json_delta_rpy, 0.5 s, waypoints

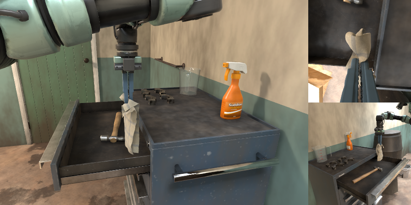R 280 335 221, 0 0 -100, 100 0 0, 3. Camera 205 -278 405, 24 92 -30, 97 -25 2

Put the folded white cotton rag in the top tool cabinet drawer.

{"arm": {"position": {"x": -0.6, "y": 15.7, "z": -54.8}, "grip": 0.00}}
